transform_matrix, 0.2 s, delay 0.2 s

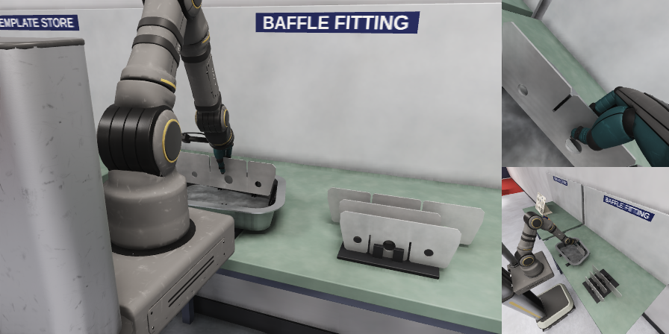R 509 102 99, 12 7 -99, 98 14 13, 0, tips 15 35 104, 20 44 106, 7 44 104. Base. Camera -422 -402 483, 86 39 -34, 41 -91 0
matrix: -0.149 0.981 0.122 0.509 0.987 0.141 0.073 0.102 0.054 0.131 -0.990 0.099; gripper: 0.000; thumb: 0.015 0.035 0.104; index: 0.020 0.044 0.106; middle: 0.007 0.044 0.104
base: 0.000 0.000 0.000

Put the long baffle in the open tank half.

matrix: -0.152 0.981 0.119 0.512 0.987 0.144 0.077 0.099 0.059 0.129 -0.990 0.094; thumb: 0.016 0.062 0.089; index: 0.015 0.026 0.097; middle: 0.004 0.034 0.099
